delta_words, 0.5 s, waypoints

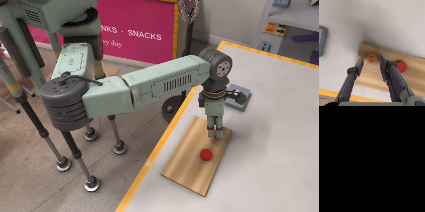R 181 614 458, 18 98 -9, -24 -5 -97, 44. Base. Camera 664, -1 74 67, 100 1 0

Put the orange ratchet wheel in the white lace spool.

R right 9 down 15 near 4 tipaway 5 tipleft 10 close 5
